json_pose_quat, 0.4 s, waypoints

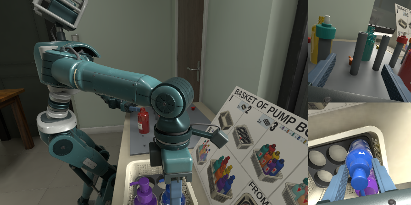R 71 -789 938, 0 0 -100, -50 -86 0, 42. L 339 -228 895, 51 -86 0, -86 -51 0, 80. Base. Camera -114 -1010 1241, 52 78 -34, 82 -57 -4
{"right": {"position": [0.071, -0.789, 0.938], "rotation": [0.000, -0.965, 0.261, 0.001], "gripper": 0.042}, "left": {"position": [0.339, -0.228, 0.895], "rotation": [0.347, 0.616, -0.350, 0.614], "gripper": 0.080}, "base": [0.000, 0.000, 0.000]}

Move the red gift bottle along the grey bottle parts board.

{"right": {"position": [0.071, -0.789, 0.944]}, "left": {"position": [0.339, -0.227, 0.895], "rotation": [0.348, 0.616, -0.349, 0.615]}}
